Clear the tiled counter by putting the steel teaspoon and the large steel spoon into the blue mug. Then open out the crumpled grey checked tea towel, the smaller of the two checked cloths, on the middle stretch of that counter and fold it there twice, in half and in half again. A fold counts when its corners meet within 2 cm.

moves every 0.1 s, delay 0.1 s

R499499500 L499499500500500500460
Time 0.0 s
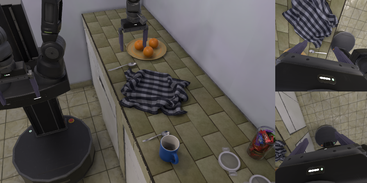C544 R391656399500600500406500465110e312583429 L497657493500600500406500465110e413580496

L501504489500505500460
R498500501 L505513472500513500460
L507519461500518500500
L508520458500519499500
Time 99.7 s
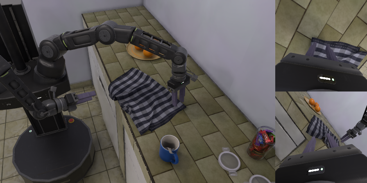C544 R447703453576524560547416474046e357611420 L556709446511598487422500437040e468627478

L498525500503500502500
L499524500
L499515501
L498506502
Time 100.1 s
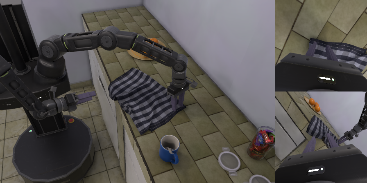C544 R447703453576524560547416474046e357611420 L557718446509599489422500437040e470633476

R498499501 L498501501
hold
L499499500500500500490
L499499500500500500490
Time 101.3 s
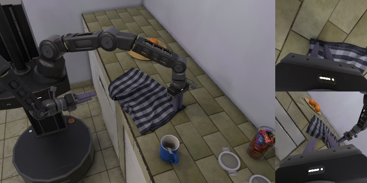C544 R446703453576524560547416474046e357611420 L556719446509599490422500437020e470634476

L498499501499500499490
L499499501499500499492
L499499501500500500494
L498499500500500500494
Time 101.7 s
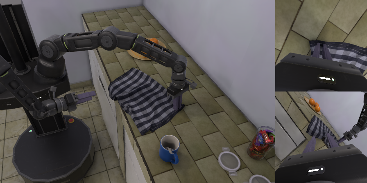C544 R446703453576524560547416474046e357611419 L556719446509599489422500437012e470633477

L498499500500500500494
L498499501500500500495
hold
hold
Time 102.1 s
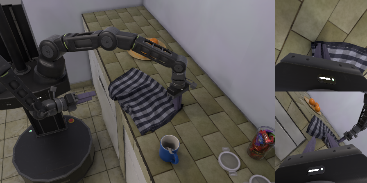C544 R446703453576524560547416474046e357611420 L556719446509599489422500437005e470633476

hold
L499499500
hold
Le499502492
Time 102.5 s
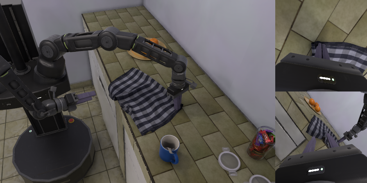C544 R446703453576524560547416474046e357611420 L556719446509599489422500437002e470634476

hold
L500496501e500503492
L505490505e502509498
L509487506
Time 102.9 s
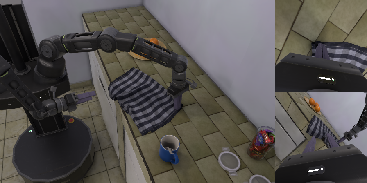C544 R446703453576524560547416474046e357611420 L557718447509599489422500437002e470634474

L510491508
L507496503500502500500
L505499504500501500500e505534503
L502500505e504524503
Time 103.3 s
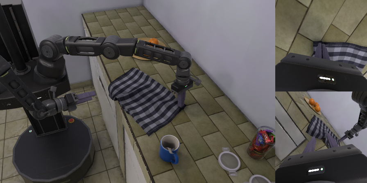C544 R446703453576524560547416474046e357611420 L561716448509599489421500439002e472644474

L501498506e501512503
L500497504500499499500e501504501
Le501504503
hold
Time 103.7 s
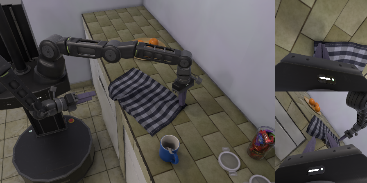C544 R446703453576524560547416474046e357611419 L563715450509599489422500437002e473650475

hold
L500495500502500497500e496473503
L500491501503500494500
L498487502503500492500
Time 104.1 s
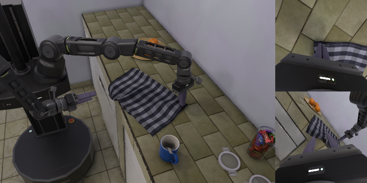C544 R447703453576524561547416474046e357611420 L563714450514599491422505437002e472639476

L499489502503499492500
L501487503502499490500
L505482508502499486500
L505482509501500487500
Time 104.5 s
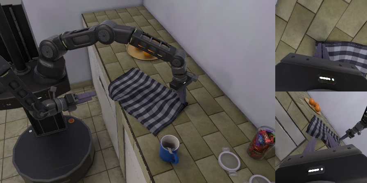C544 R447703453576524561547416474046e357611420 L564709451527596495424517437002e467626477

L501490505500500493500
L500497502
hold
hold
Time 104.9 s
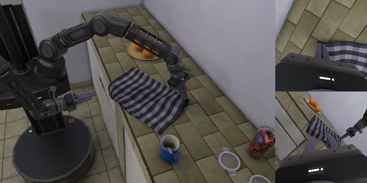C544 R446703453576524560547416474046e357611420 L566706453536593495427525437002e463617479

L498498500
hold
hold
hold
L500480505500500496500
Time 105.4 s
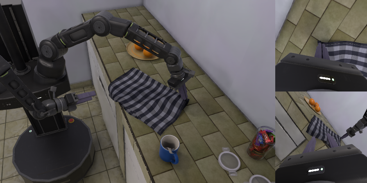C544 R446703453576524560547416474046e357611420 L565706453535593495426525437002e463617479

L502465509501500492500
L500472507
L499490503500500498500
hold
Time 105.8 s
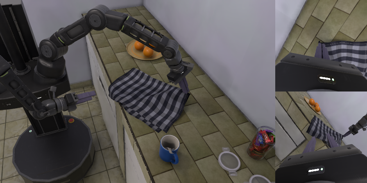C544 R446703453576524560547416474046e357611420 L566696456542591496428530437002e459610481

hold
hold
hold
hold
L498513497500500503500
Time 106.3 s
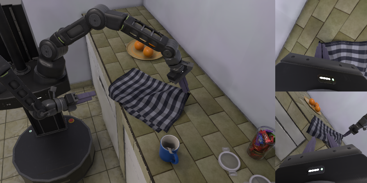C544 R446703453576524560547416474046e357611420 L566696456542590496429530437002e459610481

L498526495500500507500
L500530496499499507500
L503528498499497505500
L505525500499497504500
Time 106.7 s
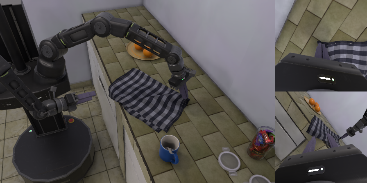C544 R447703453576524560547416474046e357611420 L567707454534594495427524436002e464617479

L506522501499496503500
L504513502
L500504501
L499499501
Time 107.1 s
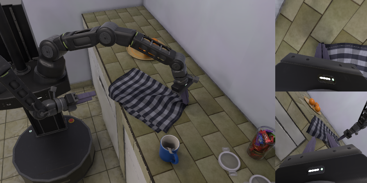C544 R447703453576524560547416474046e357611420 L569715454531595496429520433002e468628477

hold
L499499500
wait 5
L498501501500500500528
L498502501
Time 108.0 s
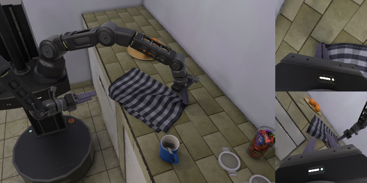C544 R446703453576524560547416474046e357611420 L569715454531595496429520433002e468628477

L499501501
L499496500
L497477498498498497500
L494459493496497495500
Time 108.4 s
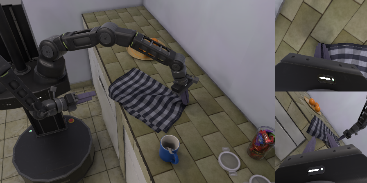C544 R446703453576524560547416474046e357611420 L569716454531595496429520433010e469628477

L485462480495496497500
L477477467495495501500
L473490459495496503500
L471496457494496504500
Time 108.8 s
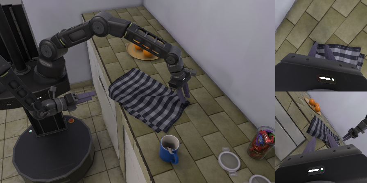C544 R446703453576524560547416474046e357611419 L564702445535593492434518427030e462616477

L469498457494495505500
L469498457494495505500
L470501457494496505500
L471505458495496505500
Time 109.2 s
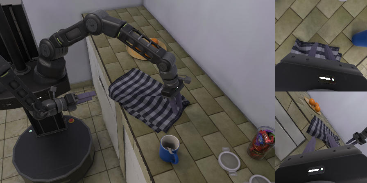C544 R446703453576524561547416474046e357611420 L551701426529595486439507421030e458611472

L474517465497497504500
L479526473
L487519485
L494507495
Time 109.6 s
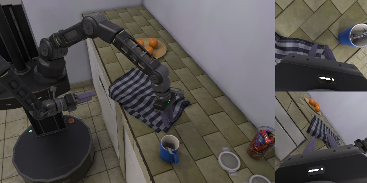C544 R446703453576524560547416474046e357611420 L540709410525595483442500419030e457613465

hold
hold
L499499500
hold
L498500500499501499500
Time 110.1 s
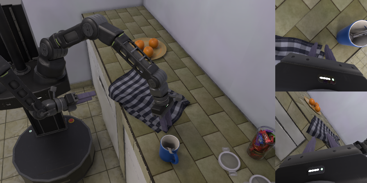C544 R446703453576524560547416474046e357611420 L539711409525595482442500419030e457613464

L498509501499504499500
L498518502500507500500
L498519502
L498514501500502500500
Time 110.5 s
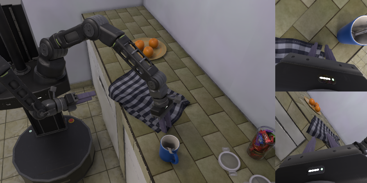C544 R446703453576524560547416474046e357611420 L539715409524595480437500422030e458615465

L498506500
L499501501
L499500501500500500470
hold
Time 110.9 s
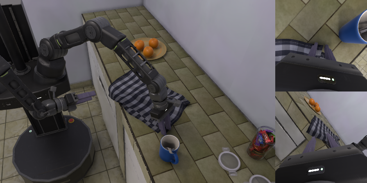C544 R446703453576524560547416474046e357611420 L539719409524595480436500423030e459616465

hold
hold
hold
hold
